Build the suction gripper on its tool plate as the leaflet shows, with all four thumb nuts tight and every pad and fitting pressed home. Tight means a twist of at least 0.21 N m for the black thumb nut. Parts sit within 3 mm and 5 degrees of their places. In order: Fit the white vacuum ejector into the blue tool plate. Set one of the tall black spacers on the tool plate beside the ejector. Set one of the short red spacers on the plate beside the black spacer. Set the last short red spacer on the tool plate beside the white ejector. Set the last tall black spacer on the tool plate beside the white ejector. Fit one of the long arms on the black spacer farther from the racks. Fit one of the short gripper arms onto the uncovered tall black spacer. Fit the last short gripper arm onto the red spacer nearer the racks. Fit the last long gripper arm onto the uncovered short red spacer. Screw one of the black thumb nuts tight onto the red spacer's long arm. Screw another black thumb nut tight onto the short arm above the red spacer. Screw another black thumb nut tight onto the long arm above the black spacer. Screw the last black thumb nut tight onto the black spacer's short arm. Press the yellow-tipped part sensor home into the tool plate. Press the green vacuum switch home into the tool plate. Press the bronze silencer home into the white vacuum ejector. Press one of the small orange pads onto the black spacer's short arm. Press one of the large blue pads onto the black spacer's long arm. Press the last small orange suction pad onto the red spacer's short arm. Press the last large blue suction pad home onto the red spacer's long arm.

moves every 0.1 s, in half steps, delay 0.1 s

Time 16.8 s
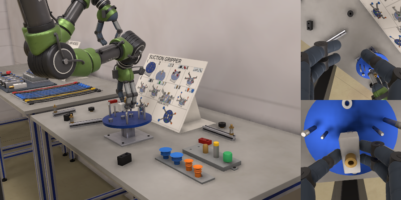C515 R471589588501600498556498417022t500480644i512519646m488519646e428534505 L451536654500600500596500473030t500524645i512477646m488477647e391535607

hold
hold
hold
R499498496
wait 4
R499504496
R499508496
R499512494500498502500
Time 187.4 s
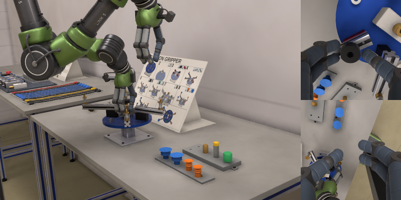C515 R497537515500600500442500419023t500480645i512520647m488520646e421535513 L472590569500600499538501592031t500525645i512477647m488477647e394531602

L498498501501458502500t500495500i500505500m500505500
L496498501500486502500t500501500i500505500m500505500
Li500500499m500505500
Lt500498499i500502499m500501499
Lt500487496i500509497m500508497
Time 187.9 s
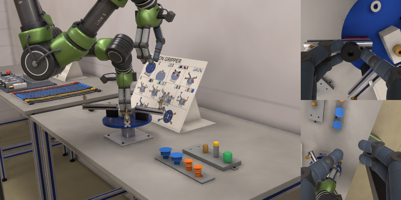C515 R497537515500600500442500419023t500480645i512520647m488520646e421535513 L472590569500600500503500600024t500523646i512481647m488482647e400528599

Lt500482494i500512496m500511495
Lt500481493i500514495m500514495
L498498501t500481493i500514495m500515495
Lt500481492i500516494m500516494
Lt500479490i500518493m500517493
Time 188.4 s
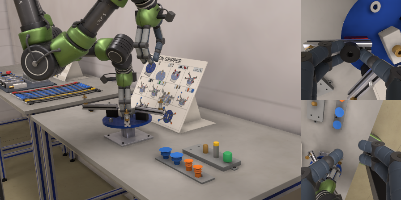C515 R497537515500600500442500419023t500480645i512520647m488520646e421535513 L472590569500600500503500600020t500519645i512483646m488483646e400528599

Lt500476489i500519492m500519492
Lt500475488i500520491m500520491
Li500520492
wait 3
L498496500
hold
hold
L498496500500542500500
L496496499500582500500
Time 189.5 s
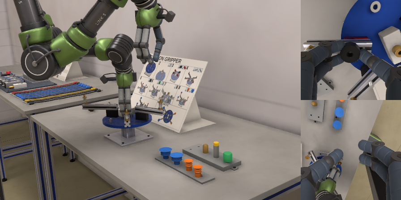C515 R497537515500600500442500419023t500480645i512520647m488520646e421535513 L472590569500600500503500600019t500519645i512483646m488484646e400528599

L496496499500614498500
L496496501500622498500
L496496501499626498500
L496496501500626498500
L496496501499626498500
